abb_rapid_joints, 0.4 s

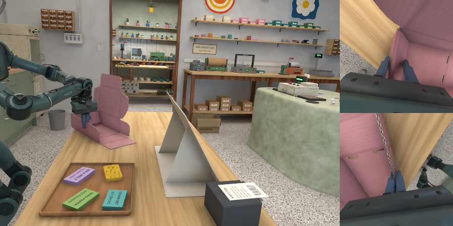R joints 52 27 -48 83 55 -103 104, 517 -171 853, 0 5 -100, -90 -43 -2, 3. L joints 70 12 -86 84 50 -84 98, 526 5 850, 37 4 -93, 39 -91 12, 37. Torso joints 387. Base. Camera 523 -1438 1244, 31 92 -24, 95 -31 5
T_ROB_R: MoveAbsJ [51.6,26.7,-48.0,83.3,55.3,-102.7,104.1], vmax, fine, tool0;
T_ROB_R: g_MoveTo 2.5;
T_ROB_L: MoveAbsJ [70.2,12.3,-85.7,84.4,49.6,-83.6,97.7], vmax, fine, tool0;
T_ROB_L: g_MoveTo 37.0;
Set_torso [386.9];
Set_base [0.0,0.0,0.0];

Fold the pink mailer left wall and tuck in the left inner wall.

T_ROB_R: MoveAbsJ [51.4,26.2,-48.7,81.8,55.1,-102.4,103.5], vmax, fine, tool0;
T_ROB_R: g_MoveTo 0.0;
T_ROB_L: MoveAbsJ [71.1,7.9,-94.1,82.9,39.1,-90.0,105.3], vmax, fine, tool0;
T_ROB_L: g_MoveTo 12.1;
Set_torso [385.9];
Set_base [0.1,-0.1,0.0];
